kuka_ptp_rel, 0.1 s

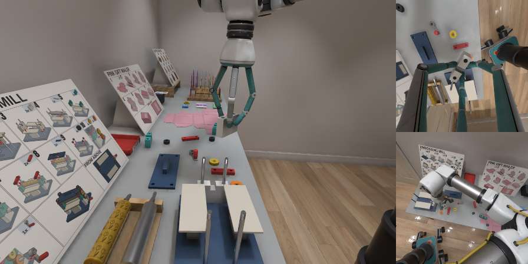R joints 73 78 -85 120 -99 81 105, 365 -316 187, 0 0 -100, -46 89 0, 23, tips 0 -20 199, 14 9 198, -14 8 198. Torso joints 460. Base. Camera 633 127 364, -34 -86 -38, -93 35 5

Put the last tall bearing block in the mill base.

PTP_REL {A1 0.06, A2 -4.14, A3 0.47, A4 -1.09, A5 -0.12, A6 1.45, A7 7.00}
GRIP(7.9)
